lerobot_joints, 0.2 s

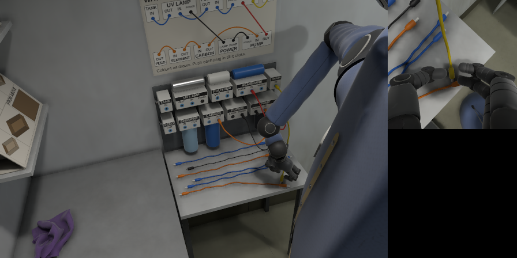R joints 32 76 -89 113 -59 -50 -44, 302 -625 769, -7 -40 -91, -98 19 -1, 22, tips 0 -23 159, 15 21 160, -15 22 160. Torso joints 932. Base. Camera 152 473 1883, 38 -70 -61, -91 -41 -9
{"j1.pos": 32.4, "j2.pos": 75.8, "j3.pos": -88.9, "j4.pos": 113.0, "j5.pos": -59.5, "j6.pos": -49.8, "j7.pos": -43.6, "grip.pos": 14, "thumb_x.pos": 0.0, "thumb_y.pos": -23.0, "thumb_z.pos": 158.7, "index_x.pos": 15.2, "index_y.pos": 21.3, "index_z.pos": 160.5, "middle_x.pos": -15.2, "middle_y.pos": 21.8, "middle_z.pos": 159.9, "t1.pos": 932.1, "forward.pos": 0.0, "left.pos": 0.0, "turn_left.pos": 0.0}

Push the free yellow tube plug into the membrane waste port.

{"j1.pos": 31.9, "j2.pos": 75.1, "j3.pos": -89.7, "j4.pos": 113.0, "j5.pos": -57.9, "j6.pos": -53.1, "j7.pos": -48.2, "grip.pos": 14, "thumb_x.pos": 0.0, "thumb_y.pos": -22.6, "thumb_z.pos": 158.7, "index_x.pos": 15.2, "index_y.pos": 21.3, "index_z.pos": 160.4, "middle_x.pos": -15.2, "middle_y.pos": 21.8, "middle_z.pos": 159.9, "t1.pos": 932.0, "forward.pos": 0.0, "left.pos": 0.0, "turn_left.pos": 0.0}
